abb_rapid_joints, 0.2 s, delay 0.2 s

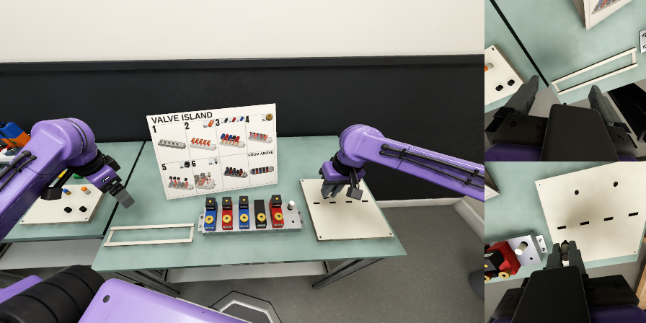R joints 111 43 67 104 -50 -94 68, 495 -165 110, 0 -1 -100, 29 -96 1, 16. L joints 135 115 63 132 -34 -147 62, 311 437 148, 0 0 -100, -32 -95 0, 92. Torso joints 714. Base. Head 14 49. Camera 126 20 608, 64 16 -75, 25 -97 0
T_ROB_R: MoveAbsJ [110.8,42.9,66.8,104.2,-49.5,-93.7,68.2], vmax, fine, tool0;
T_ROB_R: g_MoveTo 15.5;
T_ROB_L: MoveAbsJ [134.6,114.5,62.8,132.1,-34.4,-146.7,61.6], vmax, fine, tool0;
T_ROB_L: g_MoveTo 91.8;
Set_torso [714.3];
Set_base [0.0,0.0,0.0];
Set_head [14.3,48.6];

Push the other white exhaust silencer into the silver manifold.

T_ROB_R: MoveAbsJ [112.8,39.7,66.2,114.2,-50.9,-89.9,78.9], vmax, fine, tool0;
T_ROB_R: g_MoveTo 0.0;
T_ROB_L: MoveAbsJ [134.7,114.6,62.6,132.1,-34.6,-146.6,61.4], vmax, fine, tool0;
